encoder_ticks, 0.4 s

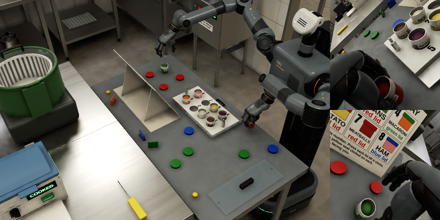R joints 47 118 -60 96 121 -42 -12, 497 -604 143, 0 0 -100, 100 0 0, 70, tips 17 3 124, 28 90 124, 6 90 125, -13 40 67. L joints 99 58 -85 142 -117 85 -70, 342 39 70, 0 0 -100, -100 -1 0, 38, tips 17 -20 124, 26 -74 125, 6 -74 125, -14 -42 57. Torso joints 584. Base. Camera 1240 1019 1349, -29 -67 -68, -90 43 -3
2584,3395,1364,3135,3426,1566,1916,70,17,3,124,28,90,124,6,90,125,-13,40,67,3178,2707,1076,3668,715,3013,1249,38,17,-20,124,26,-74,125,6,-74,125,-14,-42,57,584,0,0,2048

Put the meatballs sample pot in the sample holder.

2584,3392,1365,3133,3425,1565,1916,70,17,3,124,28,90,124,6,90,125,-13,40,67,3249,2691,1142,3593,832,3008,1164,22,18,-34,120,25,-67,123,6,-67,123,-13,-42,57,584,0,0,2048
